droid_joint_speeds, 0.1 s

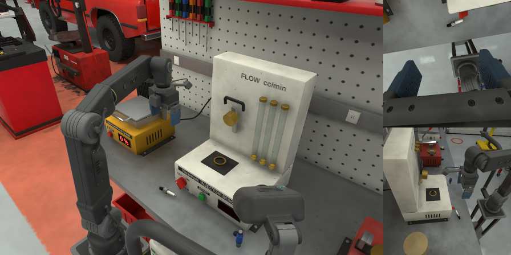R joints -20 -2 87 0 94 20, 333 69 339, 0 0 -100, 0 -100 0, 92. Camera -199 -551 815, 62 57 -54, 68 -73 0

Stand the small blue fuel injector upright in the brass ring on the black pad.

[0.28, -0.30, 0.56, -0.04, -0.37, -0.10, 0.38]
